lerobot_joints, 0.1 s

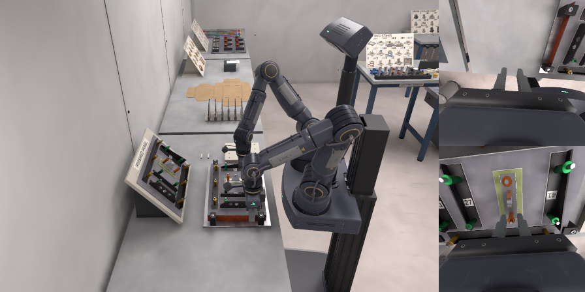R joints -12 41 16 117 -45 42 56, 367 -58 941, 0 1 -100, 13 -99 -1, 24. L joints -14 -5 -32 120 -26 60 1, 299 356 1074, 0 0 -100, 13 -99 0, 22. Torso joints 590. Base. Camera 255 1279 1966, 14 -83 -54, -99 -15 -3
{"right_j1.pos": -12.0, "right_j2.pos": 40.6, "right_j3.pos": 15.7, "right_j4.pos": 117.4, "right_j5.pos": -44.9, "right_j6.pos": 41.5, "right_j7.pos": 56.3, "right_grip.pos": 22, "left_j1.pos": -13.7, "left_j2.pos": -5.2, "left_j3.pos": -32.4, "left_j4.pos": 120.4, "left_j5.pos": -25.5, "left_j6.pos": 59.9, "left_j7.pos": 0.8, "left_grip.pos": 20, "t1.pos": 589.6, "forward.pos": 0.0, "left.pos": 0.0, "turn_left.pos": 0.0}

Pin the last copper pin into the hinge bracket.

{"right_j1.pos": -11.9, "right_j2.pos": 39.6, "right_j3.pos": 16.3, "right_j4.pos": 117.3, "right_j5.pos": -44.0, "right_j6.pos": 42.6, "right_j7.pos": 55.6, "right_grip.pos": 22, "left_j1.pos": -13.7, "left_j2.pos": -5.3, "left_j3.pos": -32.4, "left_j4.pos": 120.4, "left_j5.pos": -25.5, "left_j6.pos": 59.9, "left_j7.pos": 0.8, "left_grip.pos": 20, "t1.pos": 589.6, "forward.pos": 0.0, "left.pos": -0.1, "turn_left.pos": 0.0}
